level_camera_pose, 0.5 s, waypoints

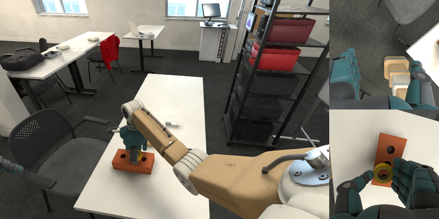R -139 663 546, -6 100 3, -4 -3 100, 53, tips 0 -44 180, 43 35 183, 14 35 183, -14 35 183, -43 35 183. L -566 489 279, 0 100 0, 81 0 59, 156, tips 0 97 180, 43 -93 183, 14 -93 183, -14 -93 183, -43 -93 183. Head -36 36. Camera 777, 0 59 81, 100 0 0
R465666386494600503496497600053t500500500i500500500m500500500r500500500l500500500 L358622320500600500581500559156t500500500i500500500m500500500r500500500l500500500 E500500

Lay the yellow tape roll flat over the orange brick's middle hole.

R461672390493600504490495599039t500509498i500497499m500497499r500497499l500497499 E501500
